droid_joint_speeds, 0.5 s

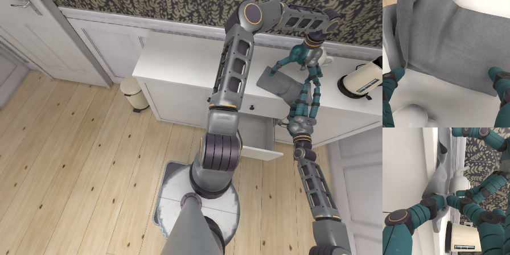R joints -3 106 54 80 97 11 163, 515 680 888, 2 99 -13, 0 13 99, 0, tips 0 -16 230, 37 142 224, 0 11 232, -37 124 232. L joints -85 -50 -107 76 -62 72 -34, 464 861 920, 11 -3 -99, -98 16 -11, 190, tips 0 111 232, 37 -159 211, 0 -108 235, -37 -164 207. Torso joints 58. Camera -36 63 1735, -8 36 -93, 98 19 0

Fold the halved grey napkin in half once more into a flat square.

[0.00, 0.00, 0.00, 0.00, 0.01, 0.00, -0.01, 1.00, 0.000, 0.000, 0.000, 0.000, 0.000, 0.000, 0.000, 0.000, 0.000, 0.000, 0.000, 0.000, 0.09, 0.00, 0.05, 0.07, 0.02, -0.09, 0.00, 0.06, 0.000, 0.000, 0.000, 0.000, 0.000, 0.000, 0.000, 0.000, 0.000, 0.000, 0.000, 0.000, 0.000]
